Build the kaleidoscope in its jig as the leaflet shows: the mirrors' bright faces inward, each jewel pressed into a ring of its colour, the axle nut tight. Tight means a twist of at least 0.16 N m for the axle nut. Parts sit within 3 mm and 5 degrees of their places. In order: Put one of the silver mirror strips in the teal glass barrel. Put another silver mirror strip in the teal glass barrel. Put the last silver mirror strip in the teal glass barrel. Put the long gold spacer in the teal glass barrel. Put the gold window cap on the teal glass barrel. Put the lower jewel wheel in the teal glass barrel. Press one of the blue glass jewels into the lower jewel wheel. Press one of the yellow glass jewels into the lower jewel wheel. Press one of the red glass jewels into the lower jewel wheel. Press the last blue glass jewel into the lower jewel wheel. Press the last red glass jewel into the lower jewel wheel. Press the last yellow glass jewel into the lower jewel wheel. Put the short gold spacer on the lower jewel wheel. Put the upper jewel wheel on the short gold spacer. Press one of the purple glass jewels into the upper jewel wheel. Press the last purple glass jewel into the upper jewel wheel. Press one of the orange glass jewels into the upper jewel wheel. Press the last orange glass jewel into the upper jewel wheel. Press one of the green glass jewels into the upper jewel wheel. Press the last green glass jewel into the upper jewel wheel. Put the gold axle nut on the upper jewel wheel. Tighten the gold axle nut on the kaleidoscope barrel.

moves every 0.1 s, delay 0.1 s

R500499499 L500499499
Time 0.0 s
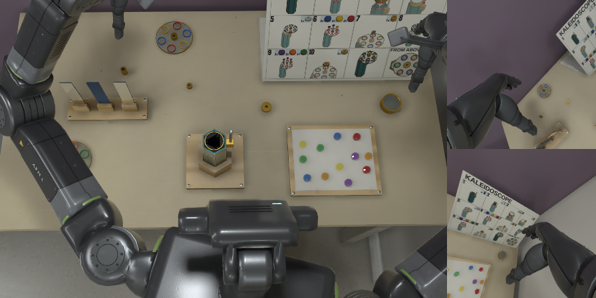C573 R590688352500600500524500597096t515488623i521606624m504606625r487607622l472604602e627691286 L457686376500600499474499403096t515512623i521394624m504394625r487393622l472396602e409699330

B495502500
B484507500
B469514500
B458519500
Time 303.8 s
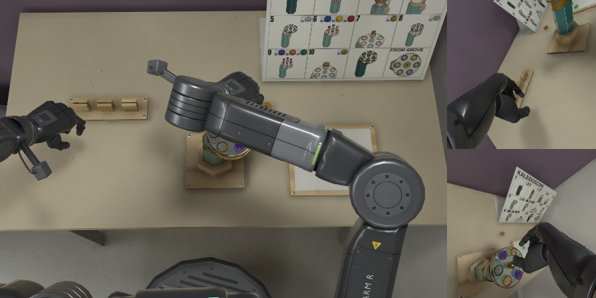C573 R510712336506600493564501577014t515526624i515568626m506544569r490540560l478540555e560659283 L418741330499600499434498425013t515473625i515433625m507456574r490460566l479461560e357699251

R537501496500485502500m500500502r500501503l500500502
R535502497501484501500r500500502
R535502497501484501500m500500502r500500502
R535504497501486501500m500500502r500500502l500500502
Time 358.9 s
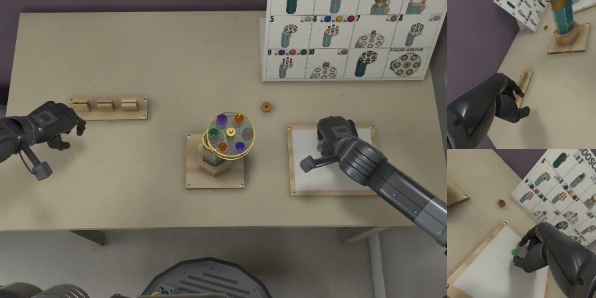C573 R562765336500600501485499599014t515527624i515567626m506544574r490541566l478539560e616694253 L419741330498600499434498425013t515473625i515433625m507456574r490460566l479461560e357695251

R500505501
R500505500
R501504499
hold
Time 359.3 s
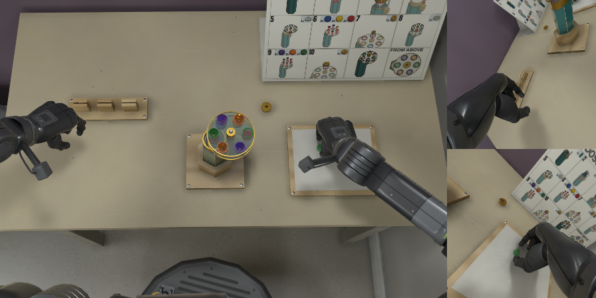C573 R562767336500600501485499599014t515527624i515567626m506544574r490541566l478539560e616695254 L419741330498600499434498425013t515473625i515433625m507456574r490460566l479461560e357695251

R501500499
R500500499
R500501499
hold
R501501500
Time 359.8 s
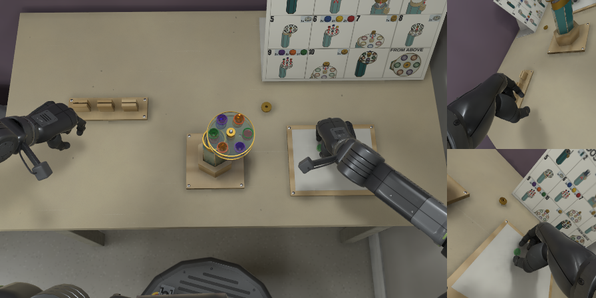C573 R562768336500600501485499599014t515527624i515567626m506544574r490541566l478539560e616695254 L419741330498600499434498425013t515473625i515433625m507456574r490460566l479461560e357695251

hold
R501501499
R501499499
hold
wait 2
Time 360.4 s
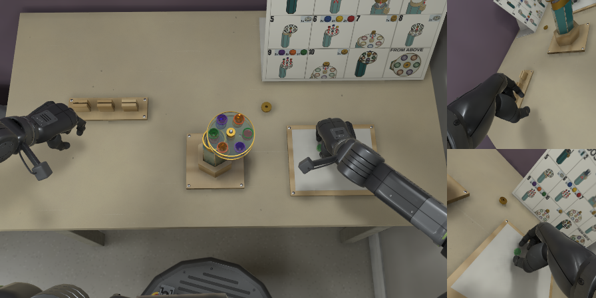C573 R562768336500600501485499599014t515527624i515567626m506544574r490541566l478539560e616695254 L419741330498600499434498425013t515473625i515433625m507456574r490460566l479461560e357695251

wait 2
Rt500504500i500494500
hold
Rt500504500i501493500
Rt500504500i501493499
Rt500504500i501493500
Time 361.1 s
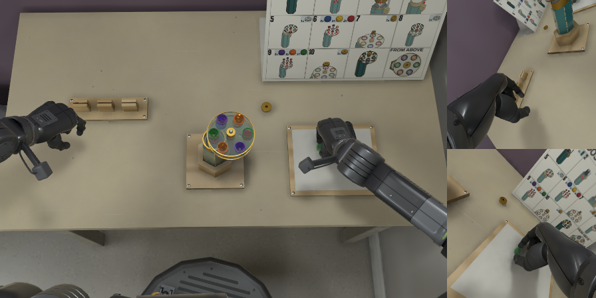C573 R562768336500600501485499599007t515530624i515562626m506544574r490541566l478539560e616695254 L419741330498600499434498425013t515473625i515433625m507456574r490460566l479461560e357695251

Rt500502499i500496499
Rt501507498i501492497m500500498r500500498l501501499
Rt501512496i502488495m500500497r500500497l501500497
Rt501514496
